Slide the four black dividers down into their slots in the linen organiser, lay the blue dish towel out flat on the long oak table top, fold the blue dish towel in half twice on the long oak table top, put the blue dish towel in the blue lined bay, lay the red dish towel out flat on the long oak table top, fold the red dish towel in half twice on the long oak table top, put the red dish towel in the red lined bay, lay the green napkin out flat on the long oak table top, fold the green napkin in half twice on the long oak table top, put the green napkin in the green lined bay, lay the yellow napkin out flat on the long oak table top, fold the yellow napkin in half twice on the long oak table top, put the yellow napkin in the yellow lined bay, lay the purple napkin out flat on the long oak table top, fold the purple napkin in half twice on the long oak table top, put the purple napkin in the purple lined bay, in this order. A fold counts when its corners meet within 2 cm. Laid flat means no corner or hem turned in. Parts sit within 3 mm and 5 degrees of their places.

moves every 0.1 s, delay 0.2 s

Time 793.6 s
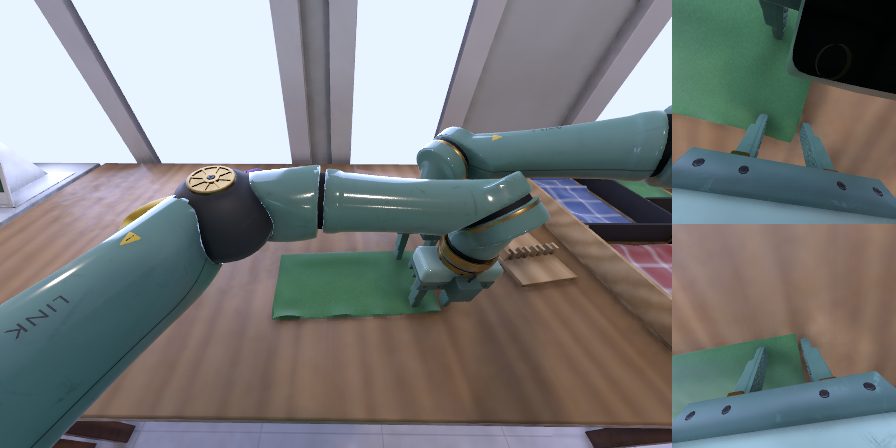C542 R542595328494600494600506504046e599518287 L543595302494600505600506505046e475536292 E500542

hold
R500503500500499500497 L500503499500500501497
R500503500500499500496
R500503500499500501508 L500503499500500501497
R499502499499500502497
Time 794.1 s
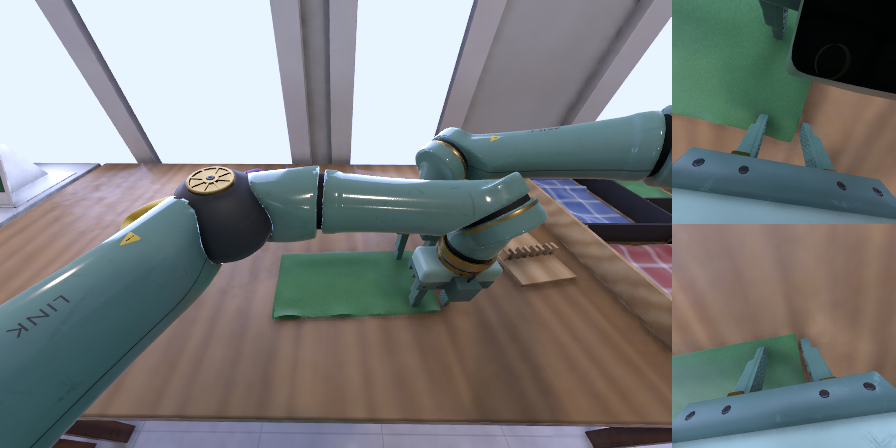C542 R542595328495600495600505504046e598518288 L544595302495600505600505506043e475536292 E500542

L499503499500500501497
R499503499500499501497
L499503500500500501497
R498502500500500501497
